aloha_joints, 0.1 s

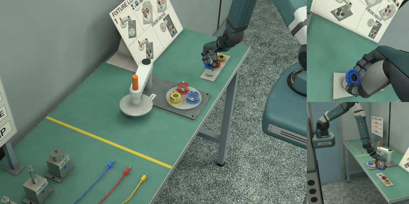R joints 33 52 116 -25 0, 500 -269 917, 0 0 -100, 84 -55 0, 34, tips 15 22 124, 21 71 125, 4 70 125. Torso joints 803. Base. Camera -50 1098 1989, 39 -64 -66, -86 -52 -1
[0.578, 0.914, 2.016, -0.432, 0.005, 0.35, 0.015, 0.022, 0.124, 0.021, 0.071, 0.125, 0.004, 0.070, 0.125, 0.803, 0.000, 0.000, 0.000]

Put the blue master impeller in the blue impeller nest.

[0.573, 0.899, 2.027, -0.428, 0.001, 0.20, 0.016, 0.031, 0.123, 0.020, 0.064, 0.124, 0.004, 0.067, 0.125, 0.804, 0.000, 0.000, 0.000]
